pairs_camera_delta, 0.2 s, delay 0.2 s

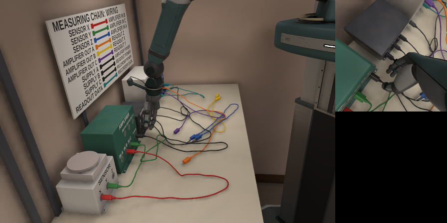R -80 57 1021, -18 97 -13, 20 17 97, 26, tips 15 26 125, 24 68 125, 6 67 125. Base. Camera 567, -9 -89 -44

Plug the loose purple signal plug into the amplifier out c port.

position x=-22 y=+26 z=-1 rotation rx=-0.3 ry=+0.3 rz=-0.5 grip=+1 thumb thumb_x=+0 thumb_y=+0 thumb_z=+0 index index_x=+0 index_y=+0 index_z=+0 middle middle_x=+0 middle_y=+0 middle_z=+0 | base forward=+0 left=+0 turn_left=+0.0
